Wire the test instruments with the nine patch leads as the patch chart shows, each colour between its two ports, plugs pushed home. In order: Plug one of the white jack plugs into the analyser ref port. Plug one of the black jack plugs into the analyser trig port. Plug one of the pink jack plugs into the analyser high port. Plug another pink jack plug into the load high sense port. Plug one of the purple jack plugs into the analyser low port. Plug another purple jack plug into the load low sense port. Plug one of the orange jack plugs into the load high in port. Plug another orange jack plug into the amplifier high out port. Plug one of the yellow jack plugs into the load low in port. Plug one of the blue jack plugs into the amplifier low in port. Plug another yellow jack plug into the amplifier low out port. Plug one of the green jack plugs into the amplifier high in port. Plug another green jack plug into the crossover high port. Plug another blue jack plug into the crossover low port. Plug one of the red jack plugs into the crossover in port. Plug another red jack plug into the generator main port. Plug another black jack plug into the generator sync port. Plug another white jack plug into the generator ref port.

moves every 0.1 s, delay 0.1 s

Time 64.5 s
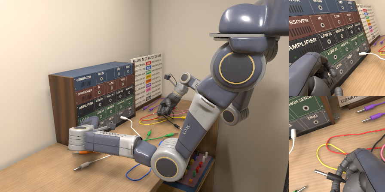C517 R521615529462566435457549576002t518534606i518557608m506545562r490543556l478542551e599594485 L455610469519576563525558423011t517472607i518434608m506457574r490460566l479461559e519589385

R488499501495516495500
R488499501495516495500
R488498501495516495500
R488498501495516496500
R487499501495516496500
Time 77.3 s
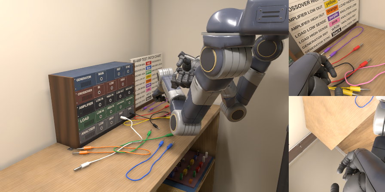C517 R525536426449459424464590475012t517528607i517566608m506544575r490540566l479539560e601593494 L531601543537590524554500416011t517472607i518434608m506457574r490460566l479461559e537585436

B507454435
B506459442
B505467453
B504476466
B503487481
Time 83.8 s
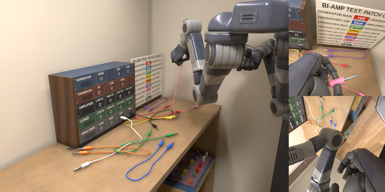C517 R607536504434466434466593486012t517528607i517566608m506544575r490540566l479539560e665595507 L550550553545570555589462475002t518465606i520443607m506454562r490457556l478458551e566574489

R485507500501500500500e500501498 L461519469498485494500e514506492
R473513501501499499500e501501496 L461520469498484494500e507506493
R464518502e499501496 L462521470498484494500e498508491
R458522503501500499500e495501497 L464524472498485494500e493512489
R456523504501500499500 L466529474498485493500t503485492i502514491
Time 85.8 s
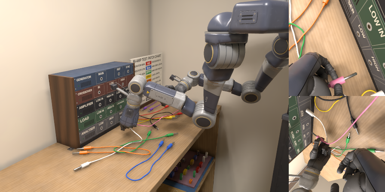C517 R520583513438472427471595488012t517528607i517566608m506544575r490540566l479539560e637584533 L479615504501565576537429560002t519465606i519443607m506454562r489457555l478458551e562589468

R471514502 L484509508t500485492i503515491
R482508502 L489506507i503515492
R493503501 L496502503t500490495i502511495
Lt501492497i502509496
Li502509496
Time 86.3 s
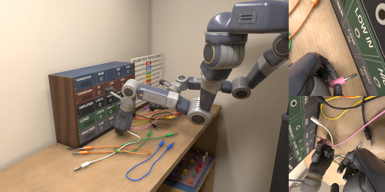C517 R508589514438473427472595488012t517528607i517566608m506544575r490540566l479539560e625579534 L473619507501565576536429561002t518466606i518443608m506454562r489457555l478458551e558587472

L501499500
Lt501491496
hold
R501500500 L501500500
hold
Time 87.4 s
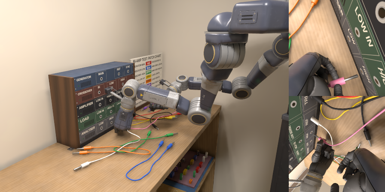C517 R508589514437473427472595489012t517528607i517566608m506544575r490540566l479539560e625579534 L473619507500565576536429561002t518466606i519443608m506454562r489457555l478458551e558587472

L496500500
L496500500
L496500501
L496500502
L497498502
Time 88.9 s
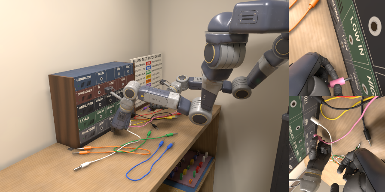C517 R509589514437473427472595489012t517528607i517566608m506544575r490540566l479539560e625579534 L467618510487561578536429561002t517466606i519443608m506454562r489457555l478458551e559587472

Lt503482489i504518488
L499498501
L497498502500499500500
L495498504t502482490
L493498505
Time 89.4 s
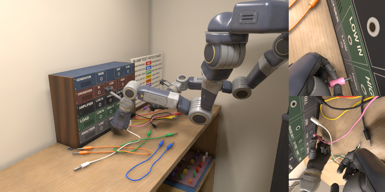C517 R509589514437473427472595489012t517528607i517566608m506544575r490540566l479539560e625579534 L466618511486561578535429561002t517465606i518443608m506454562r489457555l478458551e559587472

L491498505
L489498507501500501500
L489498508
L491499506
L494498504
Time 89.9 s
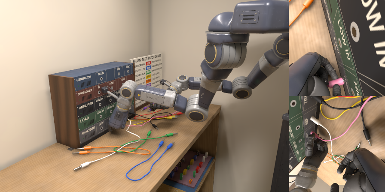C517 R509589514437473427472595489012t517528607i517566608m506544575r490540566l479539560e625579534 L463619513486561578535429561002t515465606i518443609m506454562r489457555l478458551e556585475

L496498503
hold
hold
R509500506 L498498502
R520500513 L500498501t504486493i503514491
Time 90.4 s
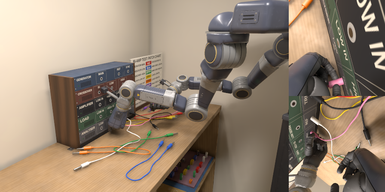C517 R509588514437473427472595489012t517528607i517566608m506544575r490540566l479539560e625579534 L463619513486561578535429561002t515465606i518443609m506454562r489457555l478458551e555585475

R531500520e525506505 L501498501t501495498i501505498
R539499524 Lt500501500i500499500
R542499526 Lt500503501i500498500
R543500526 L500497499t500504500i500497500
R543499527 L501491491t500504500i500497500
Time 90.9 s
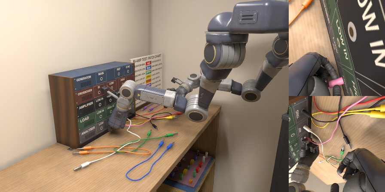C517 R528589527437473427472595489012t517528607i517566608m506544575r490540566l479539560e639583535 L463618513486560578535429561005t515467606i518440609m506454562r489457555l478458551e556585475

R542499527e524502500 L504483482499502501500t501504500i499493499m500501505r500502504l500500503
R542499525e522500501 L512476479495505504500i499495499m500501506l500502503
R540499524 L520472482492509508500t502501500m500502508r501502507l501502504
R532499520 L524473486490511509500m500501507r500501503l501503506
R522499514 L525478489490511509500t501500500i500501500r500500502l501502504
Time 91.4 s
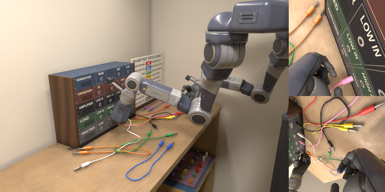C517 R550589542437473427472595489012t517528607i517566608m506544575r490540566l479539560e652585534 L469607504488566574547438563012t517472606i517434608m506456570r490459561l478460554e559587471

R511500506 L528489496490512509500m500500503r500500502l501501503
L532499501490512509500l501500502
R500499499 L535506505490511509500r500500502
L536509507490511510500m500500501r500500502l500500501
L536511507490512509500
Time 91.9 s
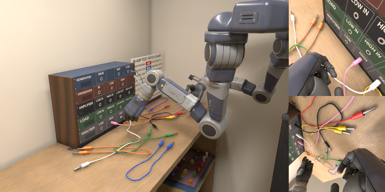C517 R554589545437473427472595489012t517528607i517566608m506544575r490540566l479539560e654585534 L486605504490578562570461560011t517472606i517435608m506457574r490459564l479461559e568595456

L535511507490512509500
L536511507491511509500r500501501
L536511507491511509500
L535511507490511509500
L534510507490511508500
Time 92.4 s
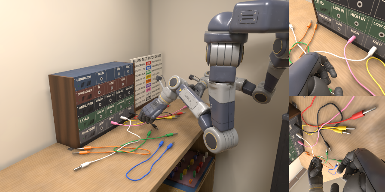C517 R554589545437473427472595489012t517528607i517566608m506544575r490540566l479539560e654585534 L506612507486586549587487548011t517472606i517435608m507457574r490460566l479461559e568598433

L528508505492509506500
L519506503495506505500
L510503501
L503501500
hold
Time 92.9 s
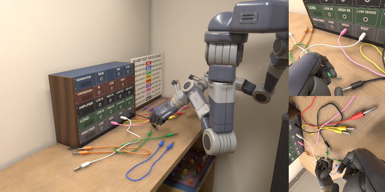C517 R554589545437473427472595489012t517528607i517566608m506544575r490540566l479539560e654585534 L517615510483590541592500538011t517472606i517435608m507457574r490460566l479461559e564598427

hold
hold
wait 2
R500499498 L500499498
hold
hold
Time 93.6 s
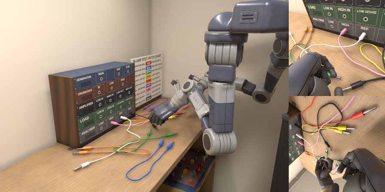C517 R554589544437473427472595489012t517528607i517566608m506544575r490540566l479539560e654585534 L517615509483590541592499538011t517472606i517435608m507457574r490460566l479461559e564598427

hold
L497502509
L494506519499499500500
L492512525
L491517526
L493519518
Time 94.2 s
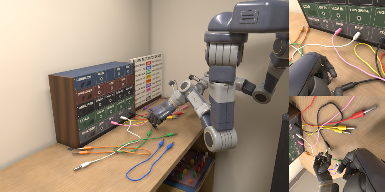C517 R554589544437473427472595489012t517528607i517566608m506544575r490540566l479539560e654585534 L514618517483590540592499539011t517472606i517435608m507457574r490460566l479461559e568598435

L496519508
L499516502
L500512500
L500506499
L501504499500499500500
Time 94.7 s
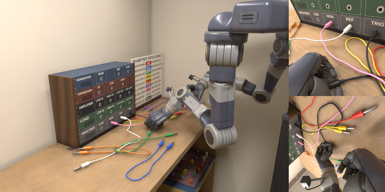C517 R554589544437473427472595489012t517528607i517566608m506544575r490540566l479539560e654585534 L512627522483590540592500539011t517472606i517435608m507457574r490460566l479461559e569598439

hold
Lt501495500i501505500
hold
Lt500496500i500505500
Lt500501500i501505500
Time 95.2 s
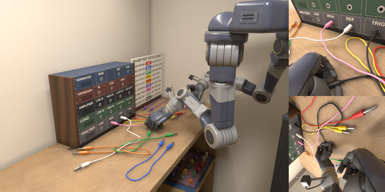C517 R554589544437473427472595489012t517528607i517566608m506544575r490540566l479539560e654585534 L512627522483590540592500540006t518468607i518438608m507457572r490460566l479461559e569598439

Lt500503500i501505500
Li501505500
Lt500498499i500503498
Lt501490496i501508495m499500500r500499498l500499498
Lt502483492i503513491m500500498r500500497l501500497
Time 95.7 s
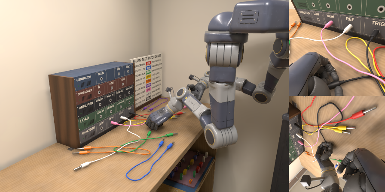C517 R554589544437473427472595489012t517528607i517566608m506544575r490540566l479539560e654585534 L512627522483590540592500540005t518470607i519444608m507457572r490460566l479461559e569598439

Lt501483491i503514490m500500497r500500497l501500497
Lt501482491i503516490m500500497r500500497l501499497
Lm500500497r500500497l501500498
Lm500500497r500500497l500500498
R500500499 Lm500500497r500500497l500500498
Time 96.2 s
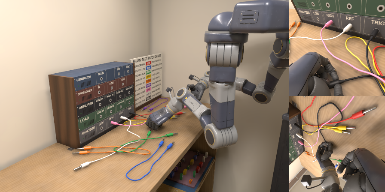C517 R554589544437473427472595489012t517528607i517566608m506544575r490540566l479539560e654585534 L512628523483590540592500540001t518466606i519444608m506456568r490460561l479460555e569598439

hold
L501497498i503517489m500499498r500499497l500499498
L503488498
L512481498500501500500t502485492i503515490m500499498l500499498
L526480498t501490494i502511493m500499498r500499499
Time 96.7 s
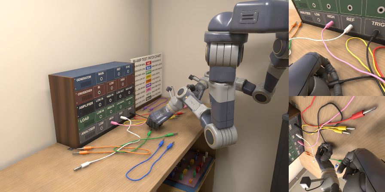C517 R554589544437473427472595488012t517528607i517566608m506544575r490540566l479539560e654585534 L513626522483590540592500540001t517466606i519444608m506456564r490459557l479460552e569598439

L537485497500502500500t501493496i502509495l500499499
L543493496500503500500t502491495i502511494r499499499
L545498496500503500500t502489494i501513493r499499499
L545500497500503500500t502487492i500514491m500500501r499498499
L539502497500503499500t502485491i499515489
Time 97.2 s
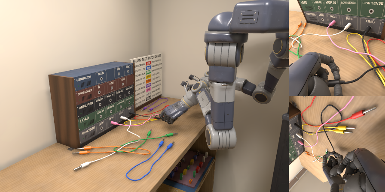C517 R554589544437473427472595489012t517528607i517566608m506544575r490540566l479539560e654585534 L532619521484590541593500536002t517466607i522444608m506455562r490458556l478458551e568598435

L529505497t502483490i504517488r500499500
L519508498500501500500t502485492i503515490
L509512499500501500500t501490494i501511493m500500499r500500499
L502515499t501493496i502508495
L500515499
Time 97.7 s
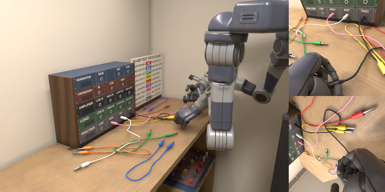C517 R554589544437473427472595489012t517528607i517566608m506544575r490540566l479539560e654585534 L547623520485590542594500533002t518466606i519444608m506455563r490457556l478458551e567598434

L500510499i500509495
L500504499
hold
Lt501491495i502510494m500500501r500500501
Lt501490494i503512493
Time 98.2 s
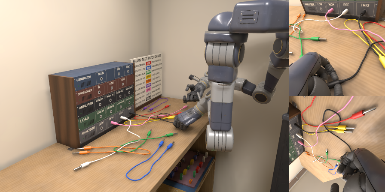C517 R554589544437473427472595489012t517528607i517566608m506544575r490540566l479539560e654585534 L547627520486590542594500533002t518466606i518444608m506455562r490457555l478458551e566598433

R504499496 Lt500495497i501506497r500499500
R512499492 Lt500500501i500500501m500500499r500500499
R521500487 Lt500502500i500499500m500500499
R529500481 Lt500504501i500498499
R534500478 L500495499t500504501i500497499
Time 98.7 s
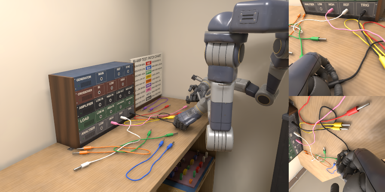C517 R560589541437473427472595489012t517528607i517566608m506544575r490540566l479539560e657588529 L547627520486590542594500533004t518467607i518442609m506455562r490457555l478458551e566598433

R536499477e515513465 L500484499t500507501i499492500m500501503r500501502l500501501
R535499477 L501476506500503500500t499504500i499493500m500502507r500502506l501503503
R533500477 L503475518500509500500t499500499m500502508r500501504l501502505
R528500480 L504478527500514500500i500499500m500501507r500503504
R521499485 L504481531500515500500m500500505r500501505l500500502
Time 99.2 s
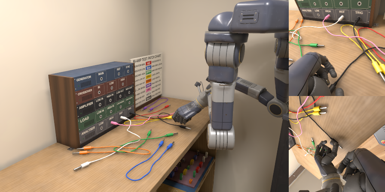C517 R579589530436473428472595489012t517528607i517566608m506544575r490540566l479539560e663596507 L547619524489590542596500527013t518474607i517434608m506457568r490459560l479461554e569598436

R513499491 L504484533500516500500m500499504l500499503e514497519
R505500496 L504485533501516500500
L505485533501516500500r500500502l500500502
L505485533501517501500l500500501
L505489533501517501500r500500501
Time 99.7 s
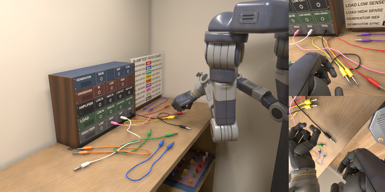C517 R585589526437473427472595489012t517528607i517566608m506544575r490540566l479539560e661597499 L550610543502590543600499497011t518472606i518434608m506456574r490460565l478460558e575596448

L505496533500516500500l501500501
L505502533500516500500
L505507534501516500500
L505510534501516499500l500501501
L506512534501517499500
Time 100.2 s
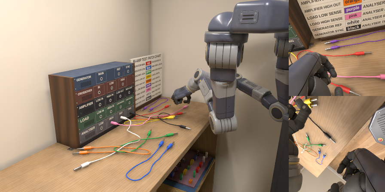C517 R585589526437473427472595488012t517528607i517566608m506544575r490540566l479539560e661597500 L553609562515590540594500466011t517472606i518434608m506456574r490460566l479460559e577592459

L506512534501516500500
L505511533501515500500
L504509528500514500500
L503507520500510500500
L502505511501506500500
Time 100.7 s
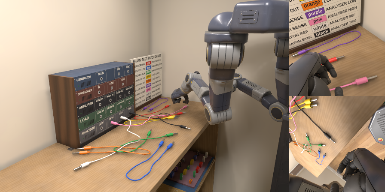C517 R585589526437473427472595488012t517528607i517566608m506544575r490540566l479539560e661597500 L556614580526590535581500441011t517472606i518434608m506456574r490460566l479461560e575587471

L502502503
hold
L500499499
hold
L502503502
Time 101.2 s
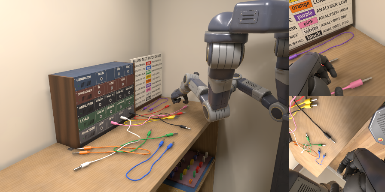C517 R585589526437473427472595489012t517528607i517566608m506544575r490540566l479539560e661597500 L557616584528590533576500435011t517472606i518434608m506456574r490460566l479461560e574586473

L506508506
L511512510500500499500
L513515513
L512516512
L507515507
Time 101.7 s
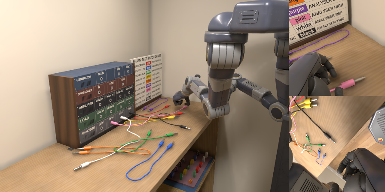C517 R585589526437473427472595488012t517528607i517566608m506544575r490540566l479539560e661597500 L561621589529590533576499435011t517472606i518434608m506456574r490460566l479461560e575583477

L503513503
L501511500
L500507498
L500503498
hold
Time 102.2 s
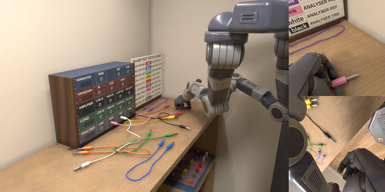C517 R585589526437473427472595489012t517528607i517566608m506544575r490540566l479539560e661597500 L563628592529590533576499435011t518472606i518434608m506456574r490460566l479461560e575582478

hold
Lt500495500i500505500
hold
hold
Li500505500
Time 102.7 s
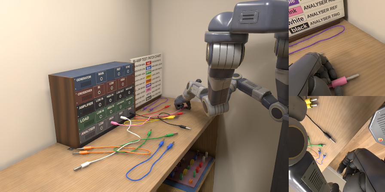C517 R585589526437473427472595488012t517528607i517566608m506544575r490540566l479539560e661597500 L563628592529590533576500435007t518468606i518438607m506456574r490460566l479461560e575582478

hold
Lt499498500i500505500
Lt500497498i501504498m500500499r500500499l500500499
Lt501490494i502510494m500500497r500500497l501500497
Lt502484491i503514491
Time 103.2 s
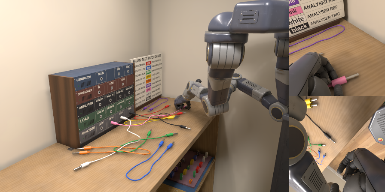C517 R585589526437473427472595488012t517528607i517566608m506544575r490540566l479539560e661597500 L563628592529590534576500435003t518467606i518441608m507456574r490460566l479461560e575582478

Lm500500497r500500497l501499497
Lt501484492i503515492m500500497r500500497l501500497
Lm500500497r500500497l501500498
Lm500500497r500500497l500500498
Lm500500497r500500497l500500498
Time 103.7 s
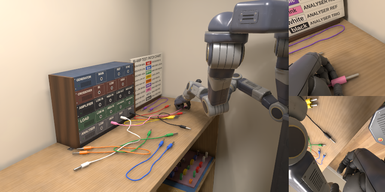C517 R585589526437473427472595489012t517528607i517566608m506544575r490540566l479539560e661597500 L563628592529590533576500435001t518465605i519442607m507456569r490460561l480461555e575582478

hold
L500495497t502484491m500500497r500499498l500499498
L499485497
L498470497501498498500t502486492i503514492m500500497
L497458495501495496500t501490495i502510495m500499498r499499498l500499499
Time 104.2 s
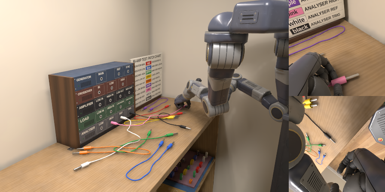C517 R585589526437473427472595488012t517528607i517566608m506544575r490540566l479539560e661597500 L563625592529590533576499435001t518465606i519443607m507456564r491460558l479460552e575582478

L496453494500492494500t501493497i502507497e509494506
L496452494500488492500t501491495i502509495r500499499l500499499e511490509
L493453493501486490500t501489494i501511494r500498499l500499499
L489456489501486490500t501487493i501513493
L484458485501486490500t502485492i503514492
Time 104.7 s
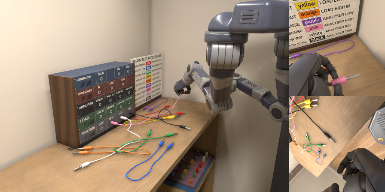C517 R585589526437473427472595488012t517528607i517566608m506544575r490540566l479539560e661597500 L561601589534585540586490450002t518465606i518443607m507455562r490458556l478458551e579579480

L480461481501486490500t502484491i503515491
L477463478501486489500i499515490
L476465477501486489500
L475466477500486490500
L474466476500486490500
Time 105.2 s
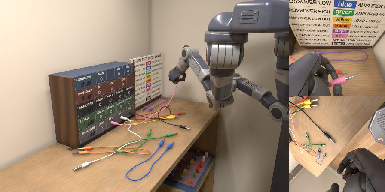C517 R585589526437473427472595488012t517528607i517566608m506544575r490540566l479539560e661597500 L550579580537577552593473474001t518465606i519443607m507455562r490457555l478458550e581576484

L474466476501486490500
L475467475501486490500
L474467475501486489500
L474467476501486490500
L475473476500486490500
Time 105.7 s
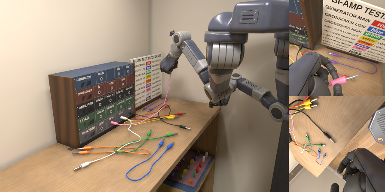C517 R585589526437473427472595488012t517528607i517566608m506544575r490540566l479539560e661597500 L536561567536568563589455498001t518465606i520443607m507455562r490457555l478458550e579568491

L475483475500486490500e495483512
L474497474501486490500
L473513474501486490500t503485492i501513492
R494499500 L473524474501486490500t503489494i501510494
R484498503 L474529474501486490500t502493497i499506497r500499500
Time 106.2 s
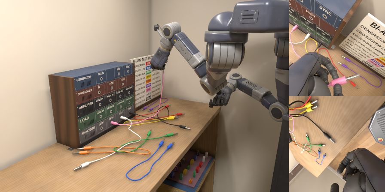C517 R585589526437473427472595488012t517528607i517566608m506544575r490540566l479539560e661597499 L522555554530561573576439520001t518465606i520443607m507455562r490457555l478458550e576563495

R472498507499500501500 L475532476500486490500
R462497510498500503500 L478535479500486490500t502493496
R456497512498500503500 L481538481501486490500
R454497512498501502500 L484539483501486490500
R453496512497501502500 L487541485501486490500
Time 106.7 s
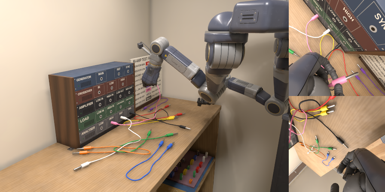C517 R568587530439469427470594486012t517528607i517566608m506544575r490540566l479539560e662593516 L508574543520554581555425537002t519466606i518442608m507455562r490457556l478458550e574571490

R453496512497501503500 L490543488501486491500
R453496513498501503500 L491541492501487492500
R453496513498501502500 L491536496500490492500t500493497
R454496512498501502500e465480526 L489528500500493494500
R455496512498501502500e463478521 L486519505500496498500
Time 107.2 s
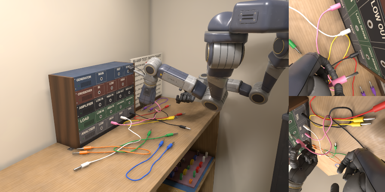C517 R542585538441463428465592482012t517528607i517566608m506544575r490540566l479539560e647584534 L502597538509550586531416546002t520466606i518442608m507455562r490457556l478458550e576577484

R461497510498501502500e464480514 L485512507
R471497507499501502500 L485508508
R483498504499501501500 L489506506
R493498501 L496502502
hold
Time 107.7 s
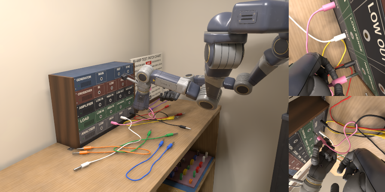C517 R524584543442459430462590479012t517528607i517566608m506544575r490540566l479539560e630575541 L494604542507550586527416547002t519466606i518442608m507455562r490457556l478458550e570576486

L501498499
hold
R501500500
hold
hold
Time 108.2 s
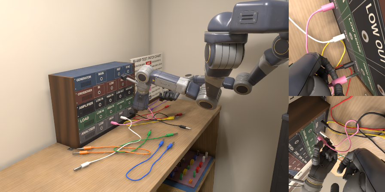C517 R523584543441459430462590479012t517528607i517566608m506544575r490540566l479539560e630575541 L494604542507550586528416547002t519466606i518442608m507455562r490457556l478458550e570576486

L499498500
L497496500
L496496500
L496498501
L497499502
